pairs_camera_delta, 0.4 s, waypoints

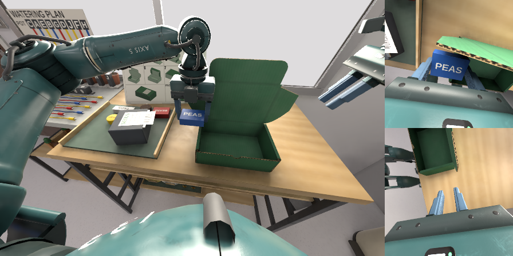R 361 -72 337, -42 62 66, 15 -67 72, 24. L 1 -36 405, -1 73 68, 99 9 -9, 74. Base. Head 8 43. Camera 371, 0 -73 -68

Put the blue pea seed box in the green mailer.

R: position x=+0 y=+0 z=+0 rotation rx=+0.0 ry=+0.0 rz=+0.0 | L: position x=+164 y=+20 z=-4 rotation rx=+0.0 ry=+0.7 rz=+0.6 grip=-13 | base forward=+0 left=+0 turn_left=+0.0 | head pan=-0.1 tilt=-0.1
